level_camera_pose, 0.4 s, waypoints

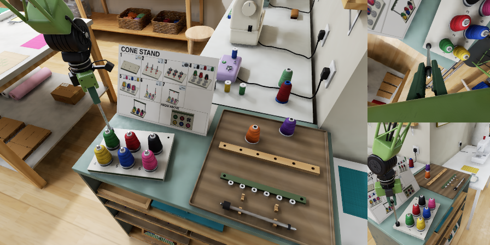R -335 496 580, -1 100 -1, 49 0 -87, 14. Camera 683, -4 73 68, 100 6 0
R416624395499600499549500413014

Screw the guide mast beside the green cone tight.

R416624395499600499549500413030
